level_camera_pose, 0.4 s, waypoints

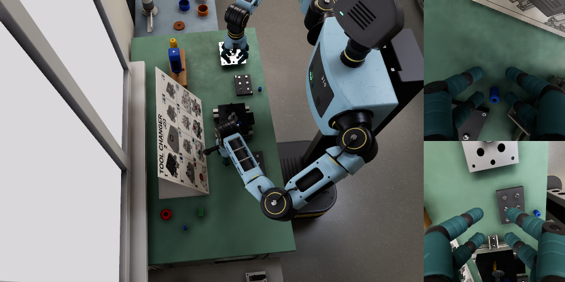R 66 1106 868, 0 100 0, 100 0 -8, 26, tips 19 -21 131, 19 21 131, -19 21 131, -19 -21 131. L 29 1243 497, 1 100 0, -40 0 92, 26, tips 19 21 131, 19 -21 131, -19 -21 131, -19 21 131. Base. Camera 2106, -2 91 41, 100 2 0
R516777467500600500600500492026t500500500i500500500m500500500r500500500 L507811374501600500460500592026t500500500i500500500m500500500r500500500 B500500500

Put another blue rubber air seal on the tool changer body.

Ri500501500 L507811374501600500460500592014t500493500i500507500m500505500r500495500
